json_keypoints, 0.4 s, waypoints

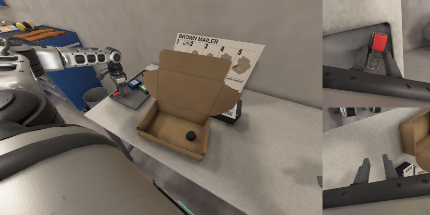R 330 -225 1011, -2 49 -87, -5 87 49, 30. L 362 533 870, -10 3 -99, 30 95 0, 38. Base. Head 36 48. Camera 104 46 1284, 54 39 -74, 59 -81 0
{"right": {"points": [332.2, -284.5, 1114.9, 330.8, -247.0, 998.2, 328.3, -203.5, 1022.9]}, "left": {"points": [374.7, 528.8, 989.3, 371.1, 560.3, 870.0, 353.8, 505.0, 870.0]}, "base": [0.0, 0.0, 0.000], "head": [0.628, 0.837]}

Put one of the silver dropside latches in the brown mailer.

{"right": {"points": [332.2, -284.6, 1114.9, 330.7, -247.1, 998.2, 328.2, -203.6, 1022.9]}, "left": {"points": [374.7, 528.8, 989.4, 369.2, 554.1, 870.0, 355.7, 511.2, 870.0]}, "head": [0.631, 0.836]}
